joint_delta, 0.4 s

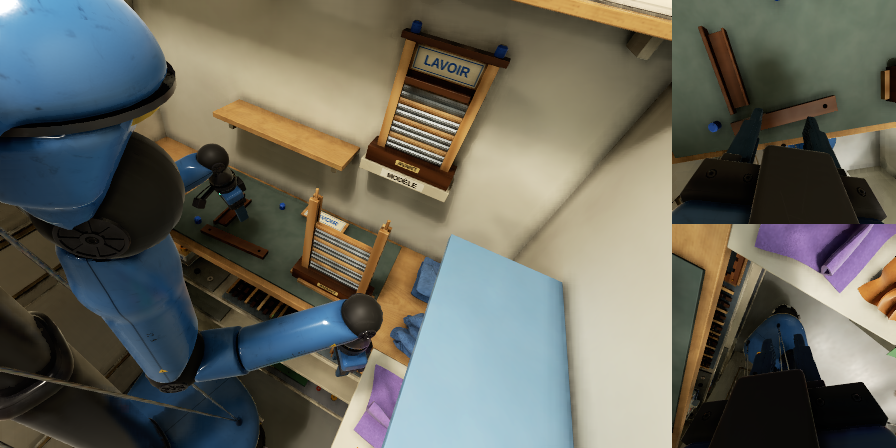R joints 35 -8 118 0 -110 0, 320 -385 981, 0 0 -100, -58 -82 0, 26. L joints -16 -8 122 -6 -99 8, 419 145 1008, 27 4 -96, -9 -99 -6, 54. Torso joints 831. Base. Camera 39 -481 1696, 59 40 -70, 67 -73 15

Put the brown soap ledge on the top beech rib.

L642499406502598515500 B500500500
